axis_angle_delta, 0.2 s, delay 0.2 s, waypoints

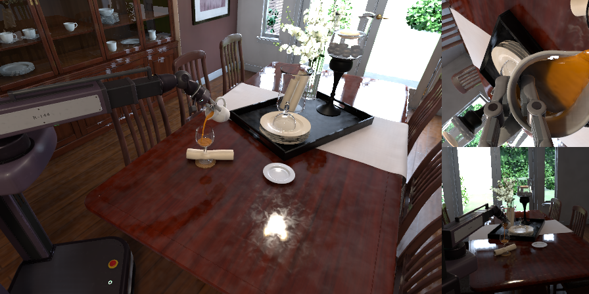R 782 206 275, 71 -15 -68, -57 45 -69, 8. Camera 609 -816 819, 15 80 -58, 98 -18 1

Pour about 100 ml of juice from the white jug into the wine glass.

position: -0.2 0.0 0.3; rotation: 0.55 -0.83 0.01 1.1; gripper: 0.0
